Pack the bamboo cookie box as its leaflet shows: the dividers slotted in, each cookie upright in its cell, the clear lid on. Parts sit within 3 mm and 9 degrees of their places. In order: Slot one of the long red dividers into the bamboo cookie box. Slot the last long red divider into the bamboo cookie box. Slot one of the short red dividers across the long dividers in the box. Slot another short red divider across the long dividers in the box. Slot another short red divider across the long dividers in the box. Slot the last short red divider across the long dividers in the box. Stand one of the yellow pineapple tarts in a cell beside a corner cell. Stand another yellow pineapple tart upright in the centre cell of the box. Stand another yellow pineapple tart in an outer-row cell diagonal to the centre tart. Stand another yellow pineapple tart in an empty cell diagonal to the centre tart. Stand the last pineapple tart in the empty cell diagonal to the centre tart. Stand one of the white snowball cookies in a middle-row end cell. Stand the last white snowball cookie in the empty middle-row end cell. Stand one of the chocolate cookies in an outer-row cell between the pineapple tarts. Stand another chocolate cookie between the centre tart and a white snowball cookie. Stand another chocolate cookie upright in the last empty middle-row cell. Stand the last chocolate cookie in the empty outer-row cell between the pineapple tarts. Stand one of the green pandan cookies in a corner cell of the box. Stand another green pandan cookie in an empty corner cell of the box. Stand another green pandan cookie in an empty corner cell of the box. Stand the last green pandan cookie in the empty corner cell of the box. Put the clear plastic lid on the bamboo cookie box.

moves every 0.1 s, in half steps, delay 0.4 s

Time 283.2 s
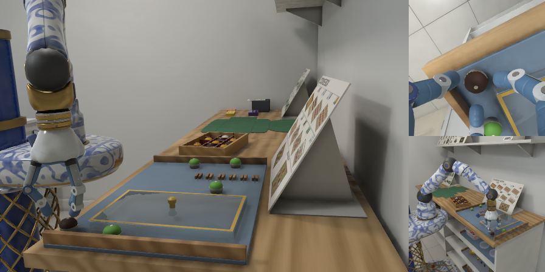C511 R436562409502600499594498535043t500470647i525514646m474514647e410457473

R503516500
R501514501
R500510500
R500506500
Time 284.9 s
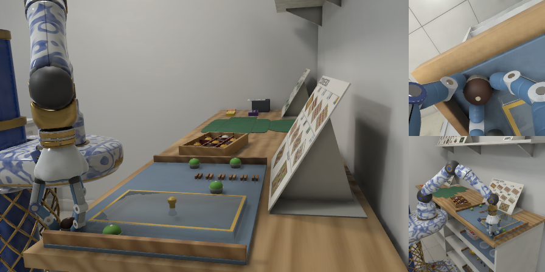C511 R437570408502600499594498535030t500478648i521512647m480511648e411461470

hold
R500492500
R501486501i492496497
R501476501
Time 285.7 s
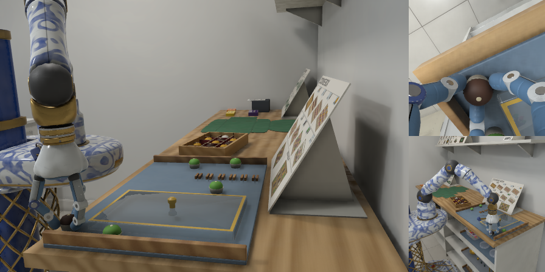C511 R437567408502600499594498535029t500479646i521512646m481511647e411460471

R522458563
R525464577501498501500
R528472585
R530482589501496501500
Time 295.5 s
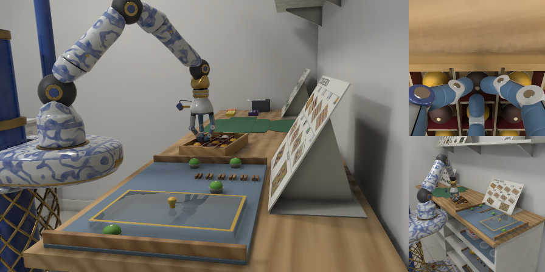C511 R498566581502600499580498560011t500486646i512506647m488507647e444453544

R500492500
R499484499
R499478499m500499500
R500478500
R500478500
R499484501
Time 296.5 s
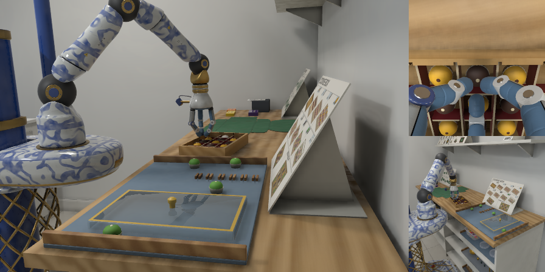C511 R498560581502600499580498560011t500486646i512506647m488507647e441451543

R498494496t500494500i505503500m495503500
R498486487t500489500i510506500m490506500
R497476473500498500500t500485500i513508500m487508500
R498470460
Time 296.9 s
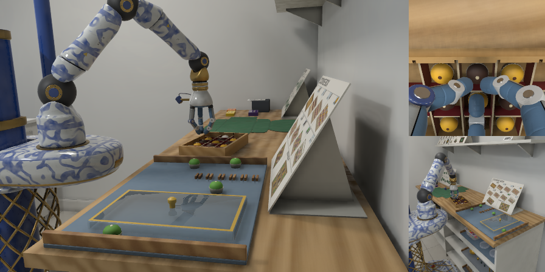C511 R498559581502600499580498560011t500486646i512506647m488507647e441451543

R496472442500496500500
R495478425499492501500
R494486414499490501500
R495494410500490500500
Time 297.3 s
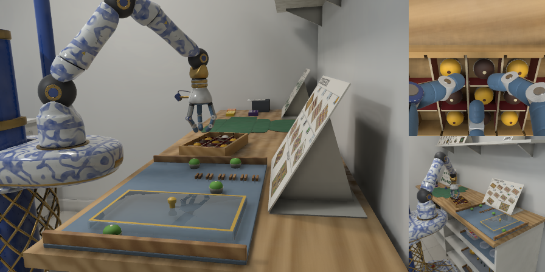C511 R497555576503600500579498561038t500472646i523513647m477513647e438448540

R495498407500490500500
R495500407499490501500
R494500408499490501500
R494498408499488501500
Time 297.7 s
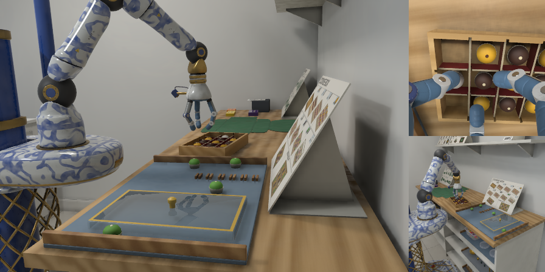C511 R496552559503600500575498566043t500470646i525515647m475515647e433444532

R493498410500488500500
R493500410500490500500
R493500410499490501500
R491502411499490501500
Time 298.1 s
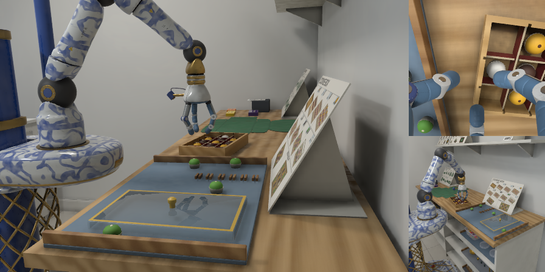C511 R495551540502600500570499572043t500470646i525515647m475515647e429442525

R492518420500492500500
R491534432499494499500
R494542456497496500500
R498542479
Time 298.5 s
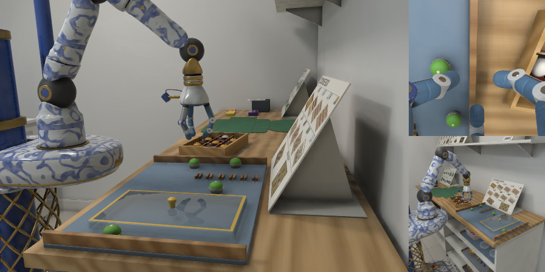C511 R493552521502600500564499577043t500470646i525515647m475515647e427441518

R499534489
R501524493
hold
hold
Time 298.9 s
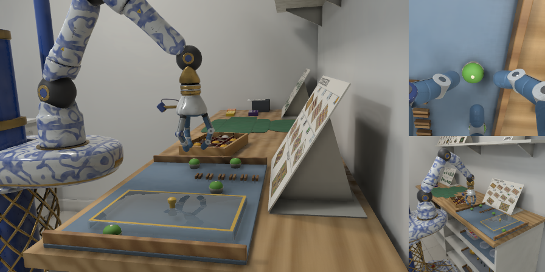C511 R492560511502600500562499579043t500470646i525515647m475515647e430444513

hold
R500504500
R500508500
R500512500
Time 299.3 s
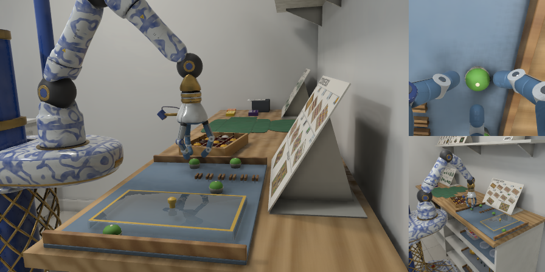C511 R492563510502600500562499579043t500470646i525515647m475515647e431445512

R501512501
R501516501
R501518499
R499518499
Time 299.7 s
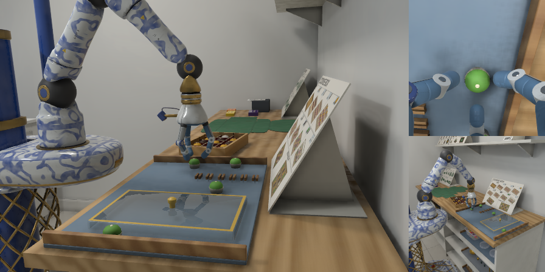C511 R492564510502600500562499579043t500470646i525515647m475515647e432446512

R500514500
R501510501
hold
R500502500
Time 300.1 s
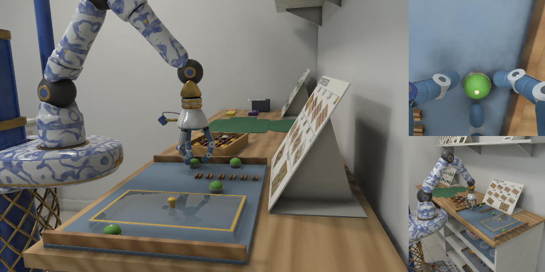C511 R492568510502600500562499579043t500470646i525515647m475515647e434447512

hold
hold
hold
Rt500505500i496498500m505497500
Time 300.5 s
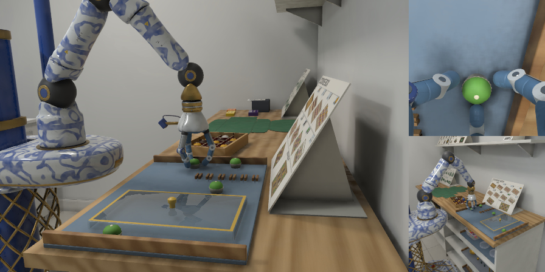C511 R492570510502600500562499579043t500470646i525515647m475515647e435448511

R499498499
Ri496497500
R500498500t500505500i495497500m505497500
Rm505497500
Rt500505500i495498500m505497500
Rt500502499i496498498m504498498
Rt500505497i492495495m508495495
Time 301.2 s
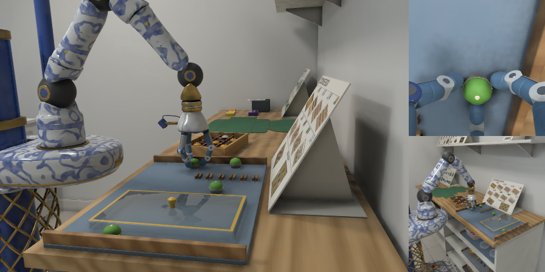C511 R492569510502600500562499579033t500475646i522512647m479512647e435448511

Rt500506497i491495495m509495495
hold
Ri492496497m508496497
hold
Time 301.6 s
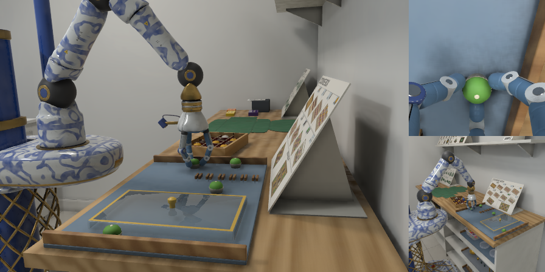C511 R492569510502600500562499579029t500477647i520511647m481511647e435448511

hold
R500492500
R497484500
R499474501
R502464504
R502454515
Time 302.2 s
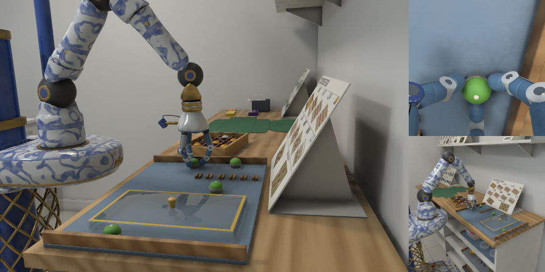C511 R492569510502600500562499579029t500477646i520511646m481511647e435448511

R503450530
R504452547
R507460561
R512474576
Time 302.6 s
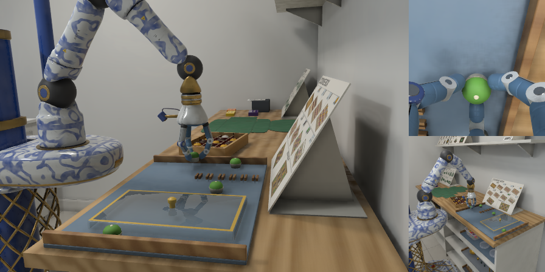C511 R492562511502600499562499579029t500477646i520511646m481511647e431445513

R516488587
R516498595
R518502597
R516502598
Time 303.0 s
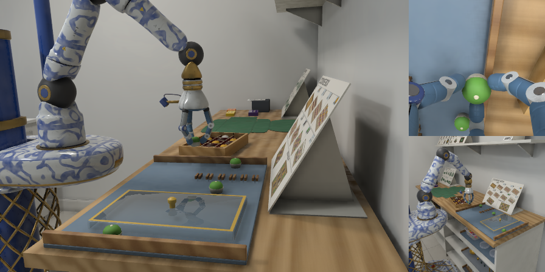C511 R494553524502600499562499579028t500477646i519511646m481511647e428442519

R516500598
R516500598
R516498598
R515500594
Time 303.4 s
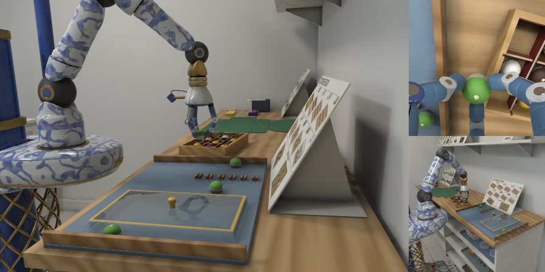C511 R497553544502600499562500579028t500477646i519511646m481511647e433444526

R513500596
R515500594
R515498594
R516498595
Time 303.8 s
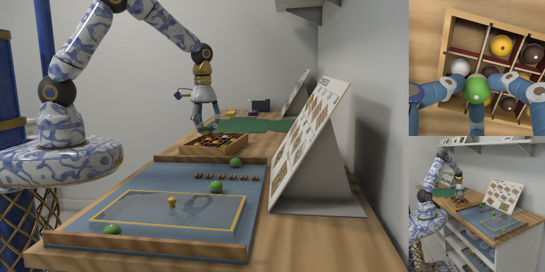C511 R501553564501600499562500579028t500477646i519511646m481511647e438448534

R516500595
R517502588i493495497
R515508581
R512522565
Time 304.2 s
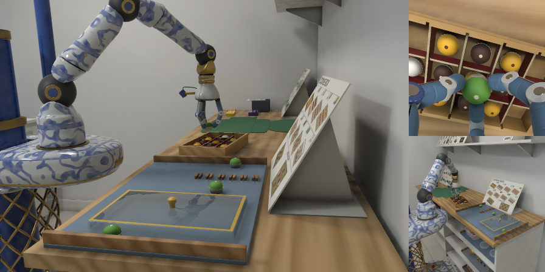C511 R504553584501600499562500579028t500477646i519511646m481511647e444454544

R508536545
R504540525
R502536513
R502526504
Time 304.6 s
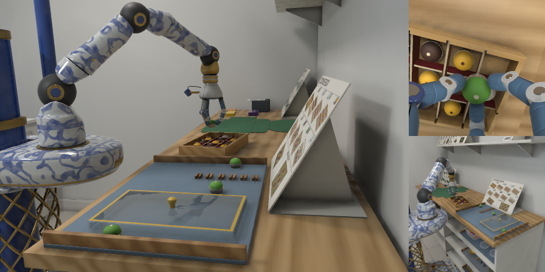C511 R507555602501600499562500579028t500477646i520510646m482511646e449462554

R500516500
hold
hold
hold
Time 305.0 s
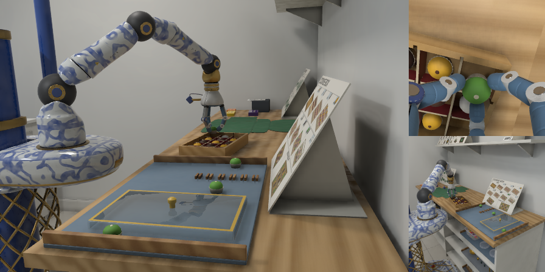C511 R508563605502600499562500579028t500477646i520510646m482511646e451467557

R501500499t500505498i495497498m505496497
R501502499t500504499i496498499m504497498
R501504499t500503499i497499499m503497498
Rt500502499i498499499m502498499
R501502499
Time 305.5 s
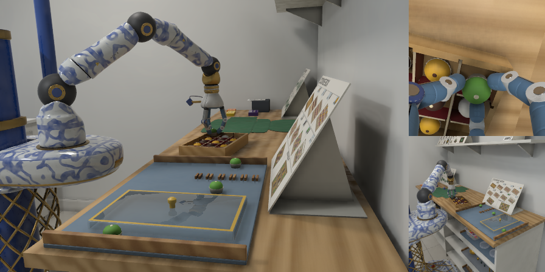C511 R508564605502600500562499579028t500477646i520510646m481511646e451467557

Rt500502499m502499499
hold
Ri498499500
Rt500501500m501499500
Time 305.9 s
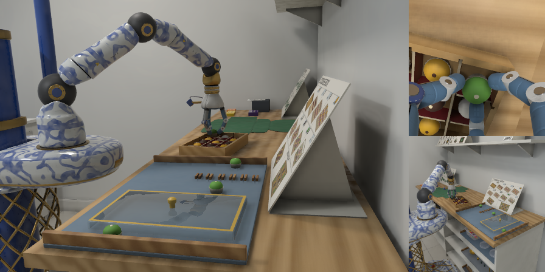C511 R508564605502600500562499579030t500477646i520511646m481511646e452467557

hold
Ri499499500
Rt500501500m501500500
Rt500500499i501500500m500500499
Rt500499500i501501500m499501500
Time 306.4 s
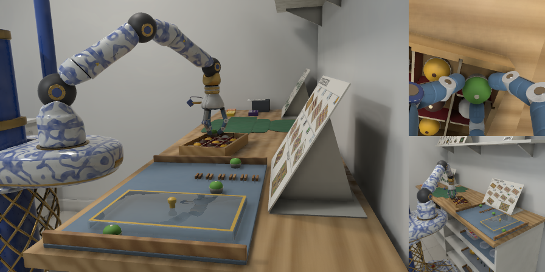C511 R508564605502600500562499579030t500476646i520511647m480511647e452467557

hold
Rt500499500
Ri501501500m499501500
hold
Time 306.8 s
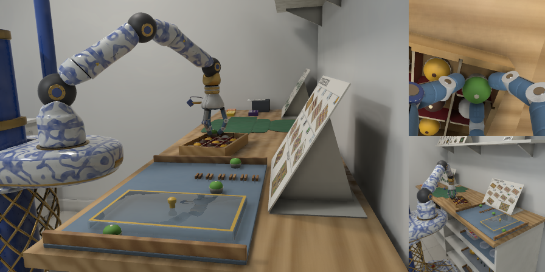C511 R508564605502600500562499579031t500476646i521511647m480511647e452467557

Ri501500499
hold
hold
Rt500502500i497499500m503498500
Rt500508500i492496500m507496500
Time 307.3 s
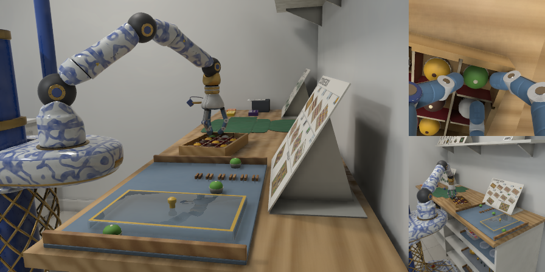C511 R508564605502600499562499579034t500475646i522512646m479513647e452467557

R499500499t500511500i490495500m509494500
Rt500503499i496498498m504497498
Rt500501500i499499500m502499500
Rt500501500i499500500
Rt500504499i496498499m505498499
Rt500501500i499500500m502499500
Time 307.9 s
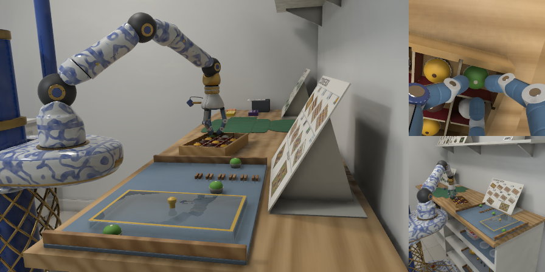C511 R508564605502600500562499579017t500483646i514508646m486508647e452467557

hold
Rt500503499i497498499m504498498
Rt500501501i500500501m500500501
Rt500501500i499499500m502499499
